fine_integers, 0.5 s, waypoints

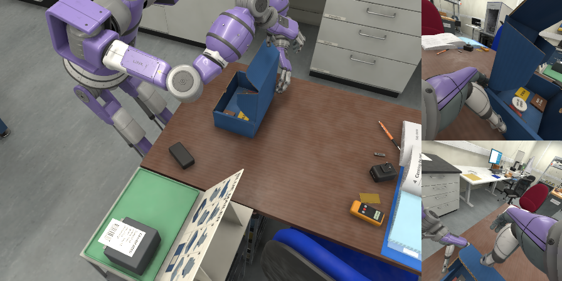R 544 156 1042, -9 23 -97, 93 37 0, 68, tips 15 5 124, 21 88 125, 4 88 125, -12 89 122. L 499 209 808, -33 -63 -70, -89 47 0, 94, tips 15 8 124, 21 -101 125, 4 -101 126, -13 -102 122. Base. Camera 768 -765 1771, -29 52 -80, 90 44 -4
54387,15612,104242,-16400,-24237,-2128,6776,1511,526,12445,2136,8787,12542,407,8817,12541,-1219,8875,12206,49881,20911,80843,12460,-20624,5235,9373,1493,763,12440,2116,-10126,12516,354,-10094,12567,-1278,-10170,12193,0,0,0

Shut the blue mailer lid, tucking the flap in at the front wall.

50425,15454,101804,-16407,-24236,-2132,6908,1522,471,12430,2140,8785,12544,378,8741,12516,-1215,8888,12206,49604,20981,80824,12460,-20624,5235,9306,1501,668,12430,2155,-10047,12461,359,-10070,12561,-1273,-10137,12184,-27,-71,10
